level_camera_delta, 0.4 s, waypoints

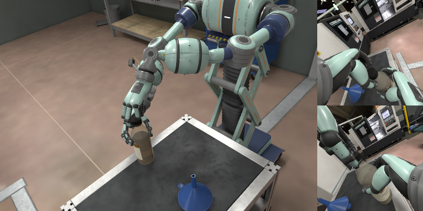R -154 650 646, 35 43 -83, -92 0 -38, 59, tips 15 11 124, 21 84 125, 3 85 125, -11 85 122. L -155 561 649, -6 99 -9, 49 11 87, 53, tips 15 -12 124, 23 -81 125, 6 -81 125, -10 -40 66. Camera 772, -8 62 78, 99 13 0

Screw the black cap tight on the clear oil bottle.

R500500501500500500485t501533493i499482498m501490498r500495499 L499500500500500500494t500496500i500501500m500501500r500500500
